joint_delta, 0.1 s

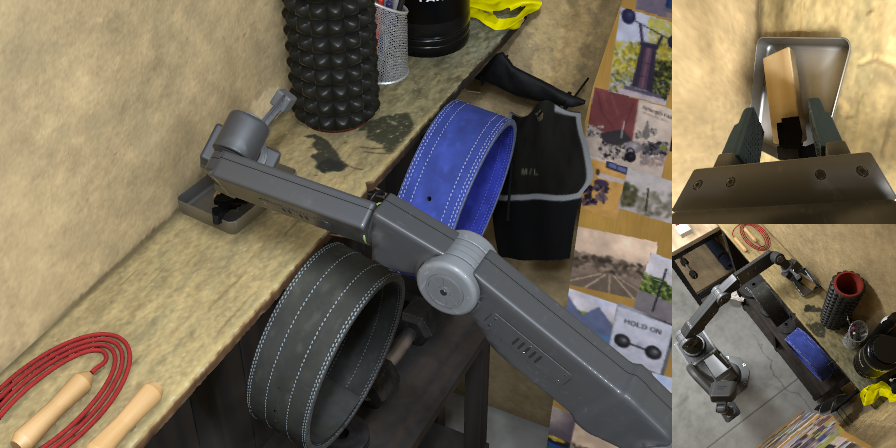R joints 0 52 35 -31 66 -91, 669 -126 1156, 45 -47 -76, -89 -22 -39, 51. Camera -121 852 2031, 43 -66 -62, -86 -50 -6

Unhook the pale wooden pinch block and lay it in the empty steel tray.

R496447563474505530500
